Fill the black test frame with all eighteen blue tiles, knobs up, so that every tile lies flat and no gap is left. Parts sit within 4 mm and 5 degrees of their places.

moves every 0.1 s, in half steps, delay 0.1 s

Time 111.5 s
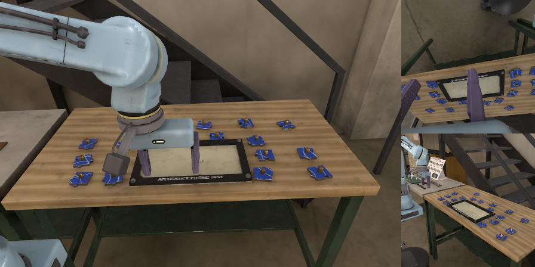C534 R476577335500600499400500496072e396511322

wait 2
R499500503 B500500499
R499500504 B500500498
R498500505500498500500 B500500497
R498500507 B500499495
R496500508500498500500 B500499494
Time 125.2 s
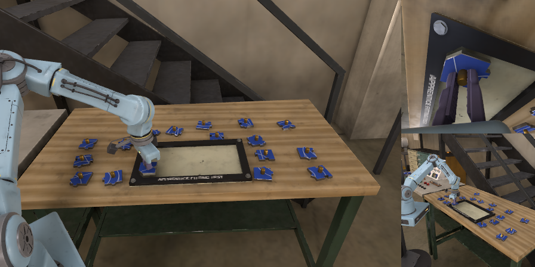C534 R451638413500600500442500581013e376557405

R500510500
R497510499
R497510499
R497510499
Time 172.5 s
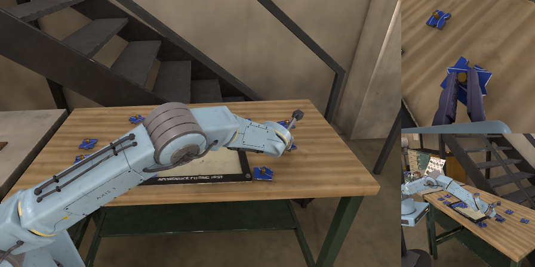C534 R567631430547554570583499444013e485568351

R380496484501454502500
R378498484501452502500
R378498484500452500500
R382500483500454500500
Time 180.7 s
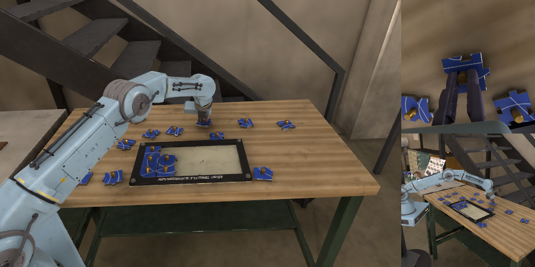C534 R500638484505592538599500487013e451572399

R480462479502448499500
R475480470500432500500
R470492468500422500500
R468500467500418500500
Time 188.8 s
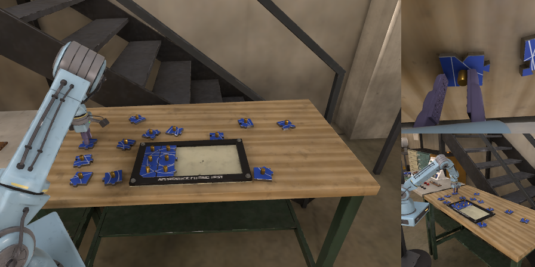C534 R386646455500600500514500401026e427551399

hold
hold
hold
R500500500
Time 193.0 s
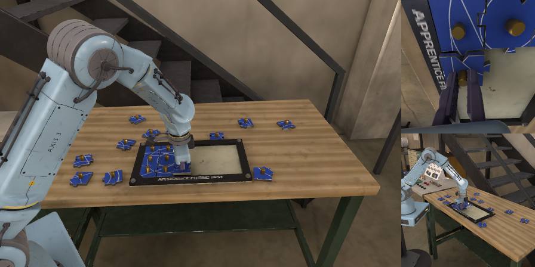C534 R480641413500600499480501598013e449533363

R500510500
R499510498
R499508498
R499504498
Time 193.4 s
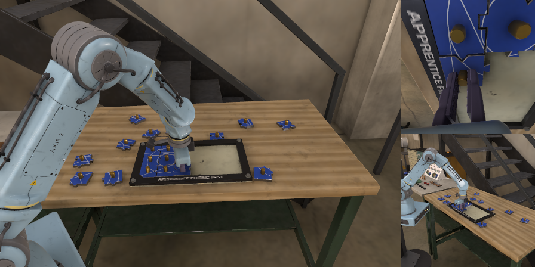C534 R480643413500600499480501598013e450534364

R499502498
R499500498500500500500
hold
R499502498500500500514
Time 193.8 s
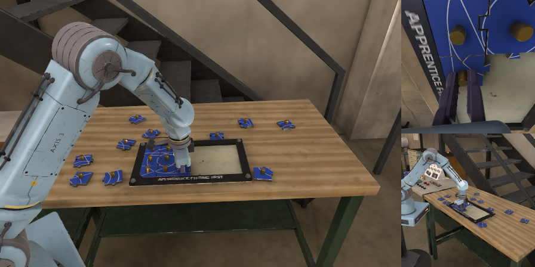C534 R480644413500600499479501598013e450534364

R499502498500502500508
hold
hold
R501500497500500500509
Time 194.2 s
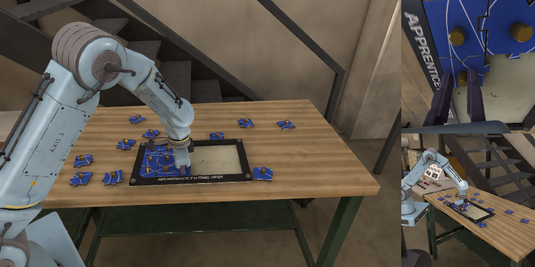C534 R480644413500600499480501598021e450534365

R500488500
R501476502
R501464502
R501462504500496500500
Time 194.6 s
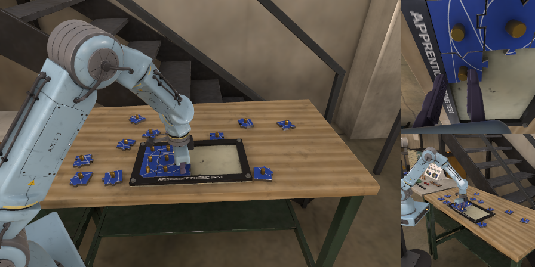C534 R480639413500600499480501598030e448532363

R506470513500490500500
R515484526500480500500
R528496550500464500500
R538500567500448500500
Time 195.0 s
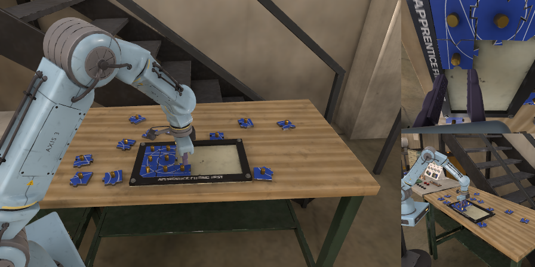C534 R483635419501600499464501593030e450534364

R545500584500436500500
R551500588502432499500
R554500591502430499500
R553502588502430499500
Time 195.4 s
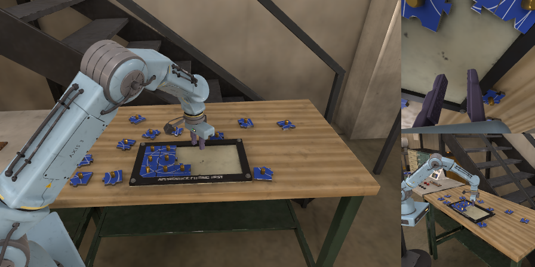C534 R494635438500600499424501565030e459548374

R551506582502436499500
R546510573502442499500
R541514564502448499500
R536518555502456499500
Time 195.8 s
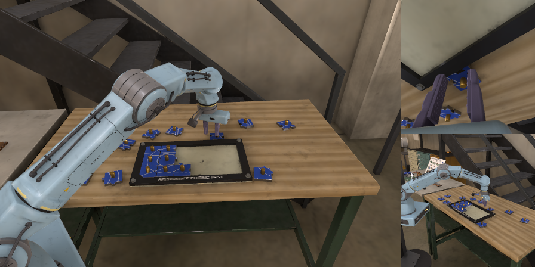C534 R503636453500600499404500529030e463563383

R527520542502466499500
R517520524500480500500
R508512510500492500500
hold
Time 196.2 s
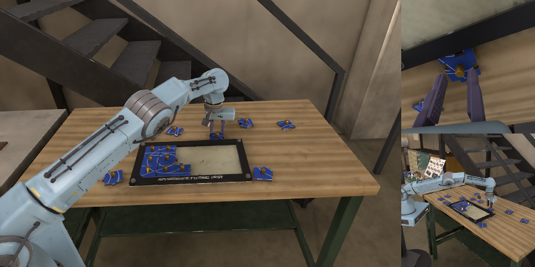C534 R508640461500600499400500507030e464581393

hold
R498500501
hold
R501502502
R501508504
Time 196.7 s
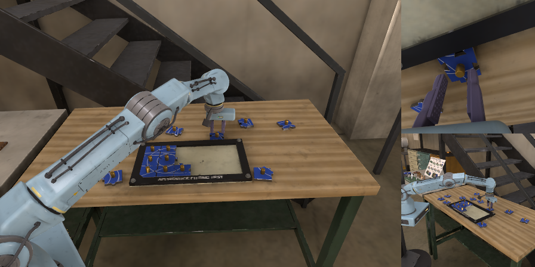C534 R508641461500600500400500507030e464581393

R503516503
R505520502
R506520500
R504516501
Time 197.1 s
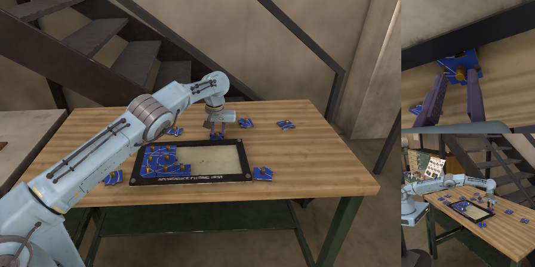C534 R508643462500600500400500507030e464584394

R504508501502500499470
hold
hold
hold
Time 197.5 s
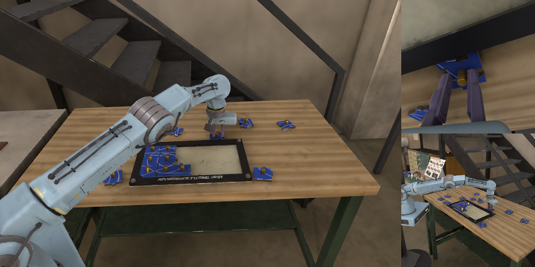C534 R509645462500600500400500507016e464585394

hold
hold
R499494498
R499482498
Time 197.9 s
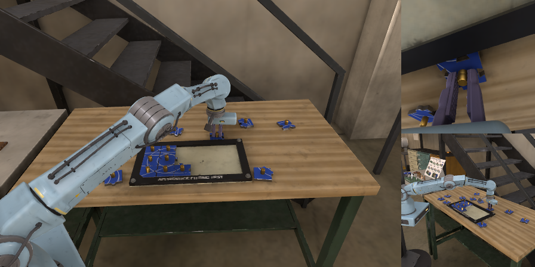C534 R509645462500600500400500507013e464585394

R497466497500504500500
R493450492499510498500
R486446484497522499500
R473456471498540501500e500424462
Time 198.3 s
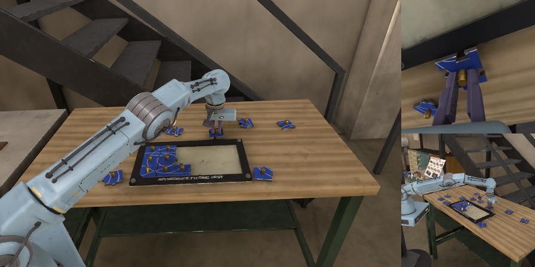C534 R508639461500600500401500511013e464580393

R462470462500552500500e496410451
R454484452500562500500e474404460
R448494448498570501500e452408476
R447498442498580501500e439412483
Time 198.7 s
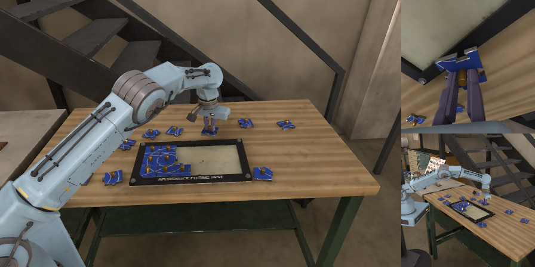C534 R501633453501600500411501546013e461562384

R444498435498586501500e440418478
R441498431498590501500
R443498433498588501500
R451500443499576503500
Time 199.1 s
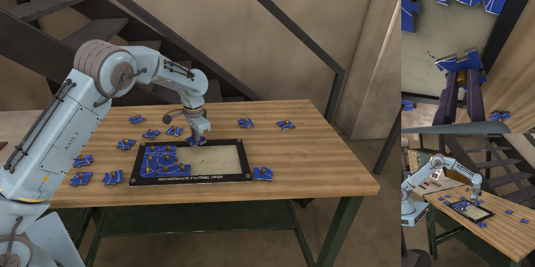C534 R489633439501600500457501590013e448543379

R461504454499558503500
R475516470498538501500
R487528486498520501500
R496530495498508501500
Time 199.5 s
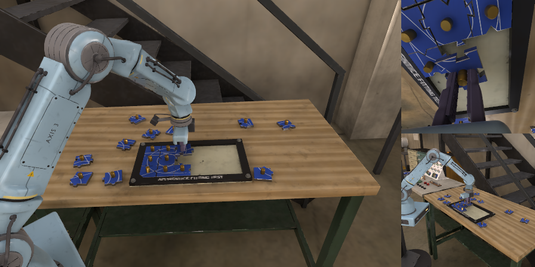C534 R481634428500600499502501600013e441535376

R499526498500502500500
R500516500
R500506500500500500500
hold
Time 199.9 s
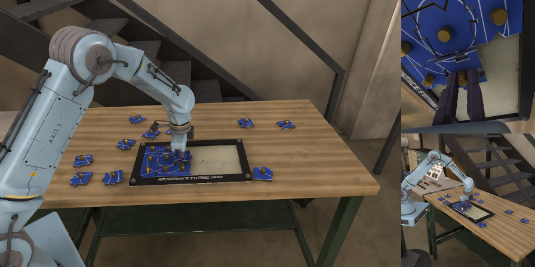C534 R480640428500600499505501600013e442537378

hold
hold
R502500499500502500500
R503500497500506500500
R503502497500506500500
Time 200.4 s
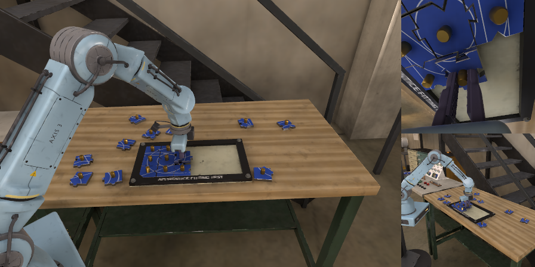C534 R480640428500600499507501600013e442538378

R500506500
R500508500
R500508500
R499508498
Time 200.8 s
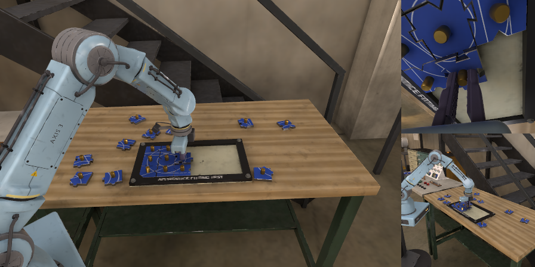C534 R480642427500600499509501600013e442538378

R499510498
R500506500
R500502500
hold
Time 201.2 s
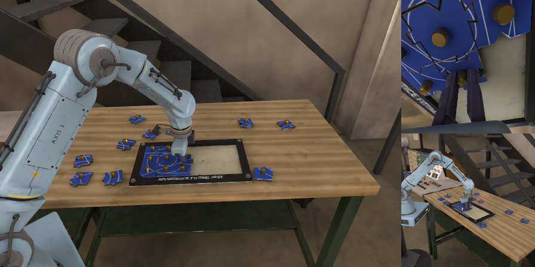C534 R480644427500600499509501600013e442539379

hold
R500502500500500500514
R500502500500500500508
hold
hold
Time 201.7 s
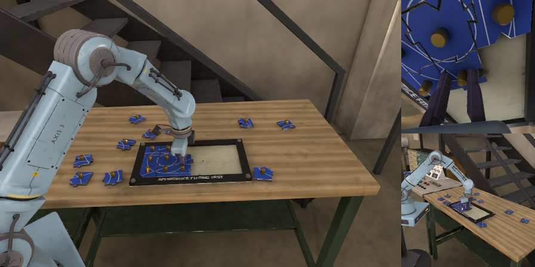C534 R480644427500600499509501600022e442539379

R500496500500500500509
R499486503
R499472504
R499462503
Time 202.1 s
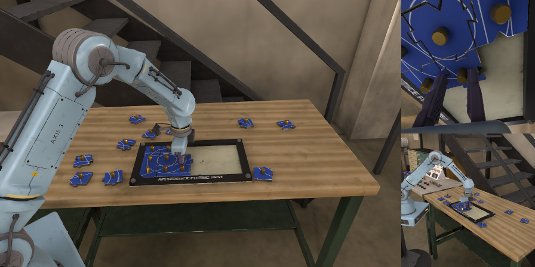C534 R480641428500600499509501600030e441538378

R495462504500502500500
R484474510500504500500
R466490518501508502500
R441496531501516502500
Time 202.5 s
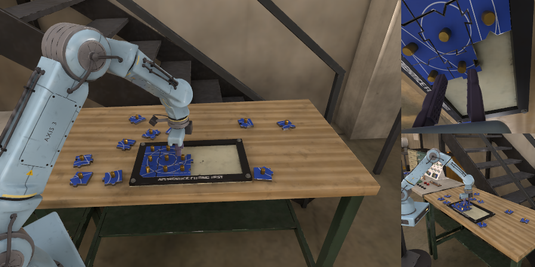C534 R478635429500600499511501599030e439535377

R419498542500522500500
R404500552500524500500
R398502554500526500500
R393500553500528500500
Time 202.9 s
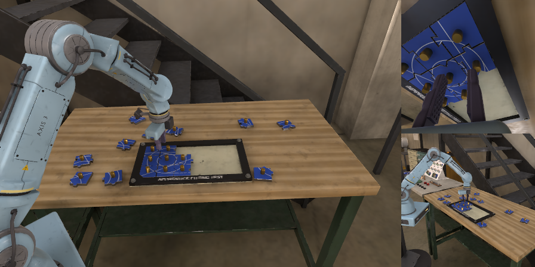C534 R459635439500600500528500596030e429534382

R395502553500528500500
R396508554501528502500
R405514549501524502500
R423518541500520500500
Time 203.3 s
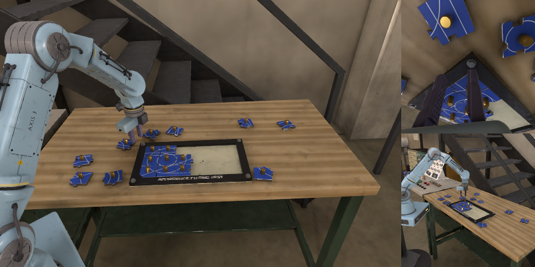C534 R436636451500600500547500588030e415536389

R441520531500516500500
R466520518
R485512507500504500500
R496506501
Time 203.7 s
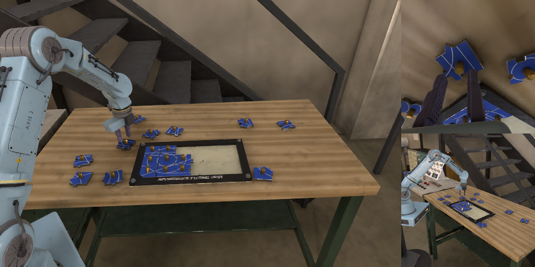C534 R426640456500600500556500583030e407539394

R498502501
hold
hold
R502504499
R504510499
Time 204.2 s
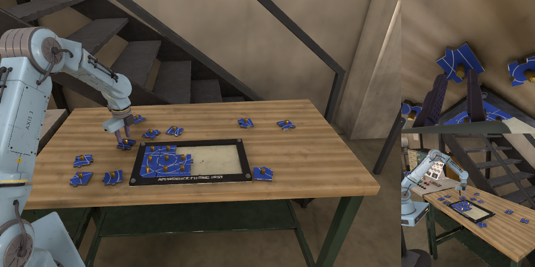C534 R425640457500600500556500583030e406540394

R501516497
R497520497
R496516495
R497510497500500500470
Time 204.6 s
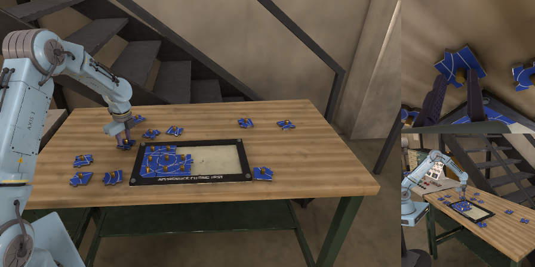C534 R425644456500600500556500583030e407541396

R499506498
hold
hold
hold
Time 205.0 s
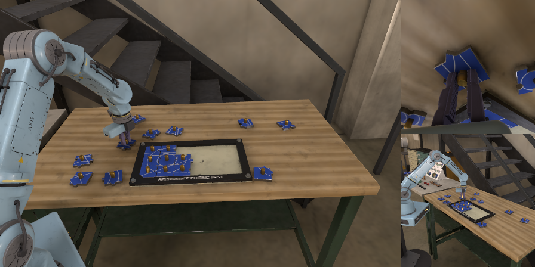C534 R425645456500600500556500583013e407541396

hold
R500496500
R500486500e508492491
R502472499
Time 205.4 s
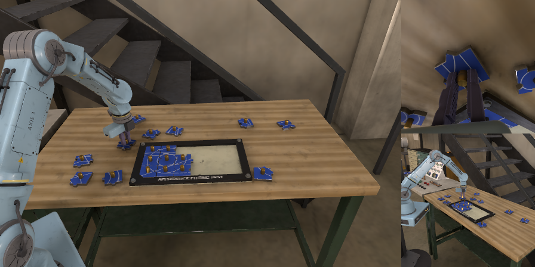C534 R425645456500600500556500583013e407541396

R509456497501498502500
R520446495500496500500
R545450489500492500500
R570464482500490500500
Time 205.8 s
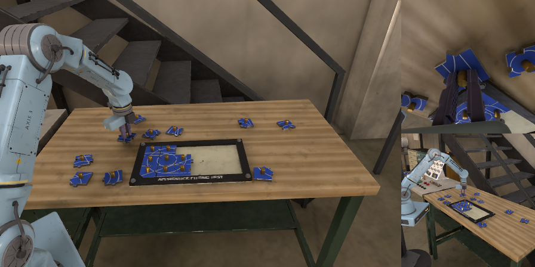C534 R428635455500600500554500584013e408537392

R592482477500486500500
R605492473500484500500
R610498471500484500500
R609500473500482500500
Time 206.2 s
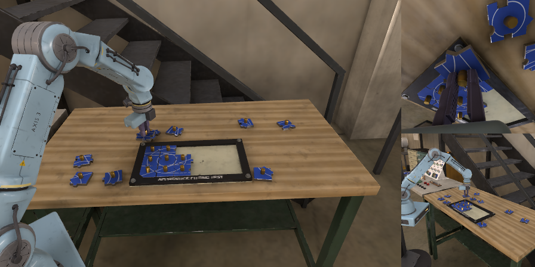C534 R449632449500600500545500589013e419536388

R609500471499482498500
R605500473499484498500
R588502479500488500500
R568506483500490500500
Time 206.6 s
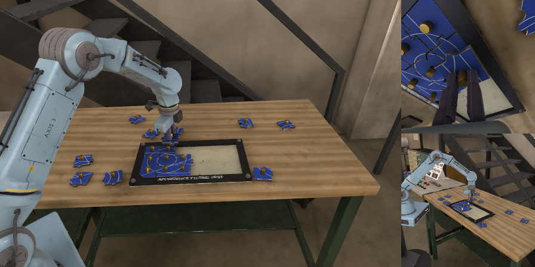C534 R474632443500600499532501595013e435540385

R540518488
R519530494500498500500
R506532498
R502524499
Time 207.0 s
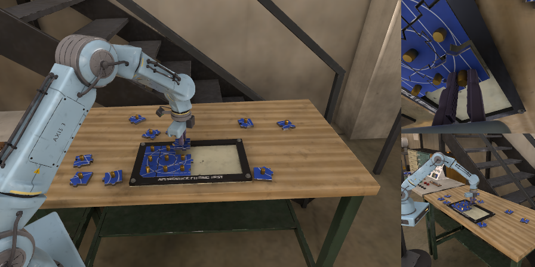C534 R480638441500600499529501596013e439543385

R498510501
R498504501
hold
hold
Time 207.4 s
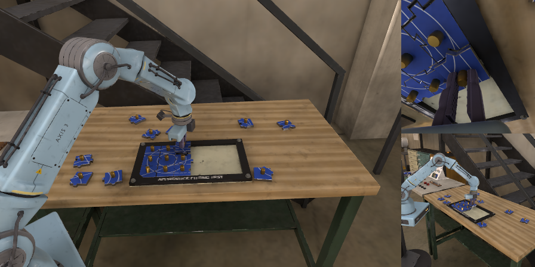C534 R480640441500600499529501596013e440544387

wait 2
R502500499500498500500
R502504499
R502508499
R500510500
R500510500
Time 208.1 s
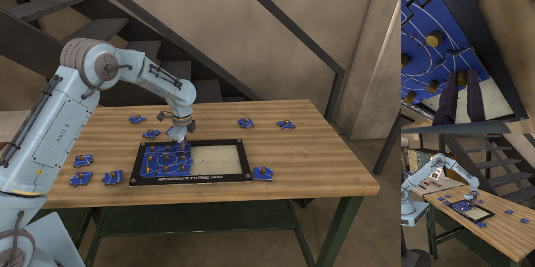C534 R480642441500600499528501596013e440545387

R500508500
R499508498
hold
hold
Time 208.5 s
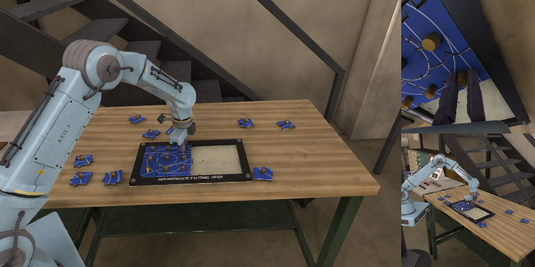C534 R480644441500600499528501596013e441546388

hold
R500500500500500500515
R500500500500500500508
hold
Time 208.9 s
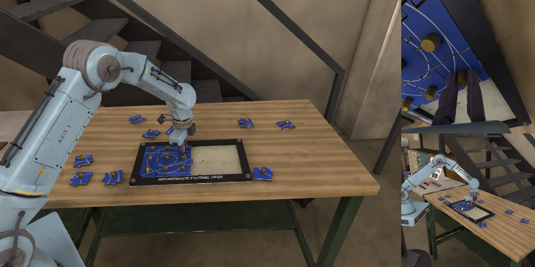C534 R480644441500600499528501596022e441546388

hold
R501494502500500500509
R501482504
R501470504
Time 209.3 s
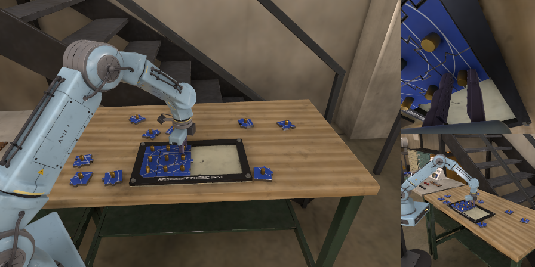C534 R480643441500600499528501596024e441546388

R501460502
R506464504501506502500
R517478511503514508500
R535492522505528515500
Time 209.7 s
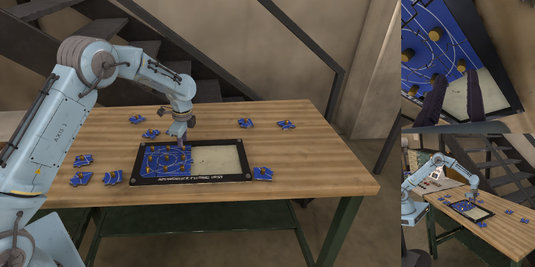C534 R481636442499600500530501595030e439543386

R553498533509544520500
R569500540517556524500
R579500547522564526500
R585498551526570527500
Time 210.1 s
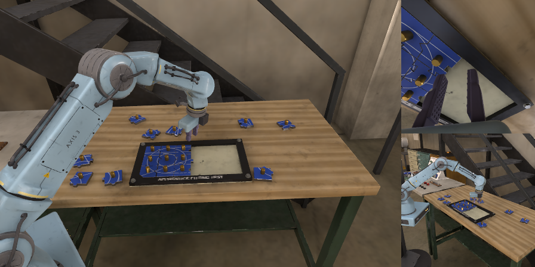C534 R491635449487599509558500582030e449552387

R588498553531572523500
R584498549534570518500
R587498551537572515500
R587500551537572511500
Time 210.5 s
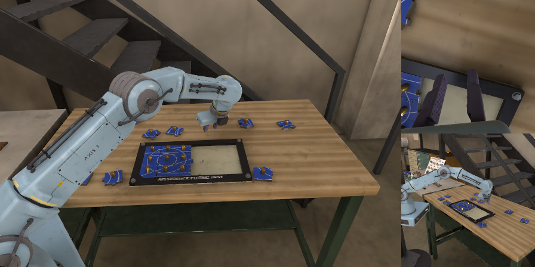C534 R510634460482591538591500541030e461565387

R584498549537570504500
R586500549537572498500
R586504547538572493500
R572510539533564491500
